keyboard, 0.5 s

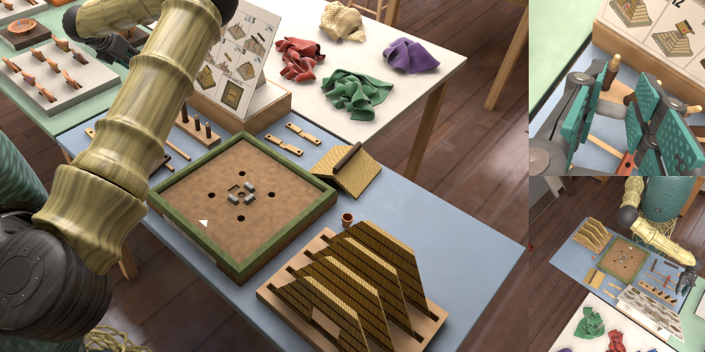R -380 717 1162, 28 78 55, 89 0 -45, 29. Base. Camera 877, 0 72 70, 100 0 0

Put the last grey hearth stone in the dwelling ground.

> d75 f19 s89 q18 x8
